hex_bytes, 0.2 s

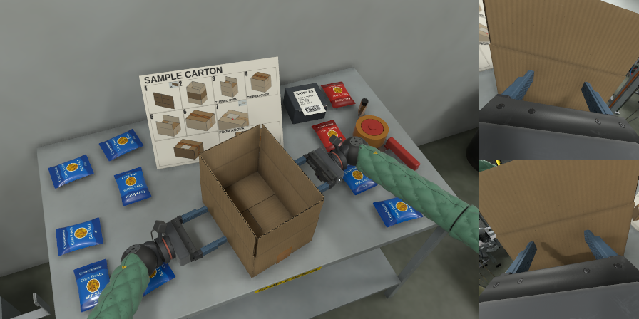R 182 1006 684, -86 3 -52, -52 1 86, 94. L -57 1007 543, 86 3 52, 52 -1 -86, 94. Base. Camera 1110, 1 80 60, 100 -2 0

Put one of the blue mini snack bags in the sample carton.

82575A6E77C46968202558298107188236AC7F4253800800800
